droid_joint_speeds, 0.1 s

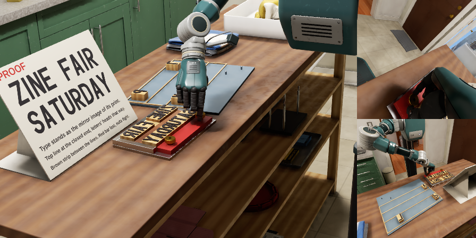R joints 85 39 -118 112 110 -37 -61, 359 -3 41, 0 1 -100, -41 91 1, 14, tips 15 24 124, 15 62 126, 6 44 74, -10 40 66, -22 39 60. Torso joints 780. Base. Camera -291 1236 664, 45 -79 -41, -88 -48 -5

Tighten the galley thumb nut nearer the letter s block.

[0.13, 0.09, -0.25, 0.21, -0.57, 0.50, 1.04, 1.00, 0.005, 0.073, -0.021, 0.010, -0.071, -0.024, 0.000, 0.000, -0.016, 0.000, 0.000, -0.010, 0.005, 0.000, -0.011, 0.000, 0.000, 0.000, 0.00]
